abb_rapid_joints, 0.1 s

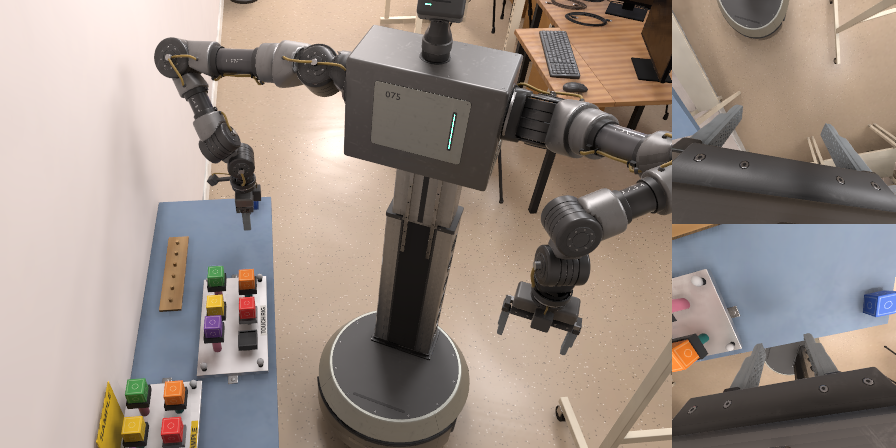R joints 47 87 -104 134 -42 -38 2, 171 -448 132, 0 0 -100, -88 -47 0, 54. L joints 121 48 -125 117 -71 13 155, 464 351 371, 0 0 -100, 0 100 0, 110. Torso joints 930. Base. Camera 1271 253 1359, -67 -26 -70, -38 93 2
T_ROB_R: MoveAbsJ [46.5,87.1,-104.4,134.1,-42.4,-37.9,2.3], vmax, fine, tool0;
T_ROB_R: g_MoveTo 54.2;
T_ROB_L: MoveAbsJ [121.3,47.7,-125.3,117.0,-70.8,13.3,155.1], vmax, fine, tool0;
T_ROB_L: g_MoveTo 110.0;
Set_torso [930.1];
Set_base [0.0,0.0,0.0];

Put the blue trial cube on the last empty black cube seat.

T_ROB_R: MoveAbsJ [39.1,93.2,-109.8,132.2,-24.4,-36.9,-13.8], vmax, fine, tool0;
T_ROB_L: MoveAbsJ [121.2,47.6,-125.3,116.9,-70.8,13.3,155.1], vmax, fine, tool0;
Set_base [-0.1,-0.1,0.0];
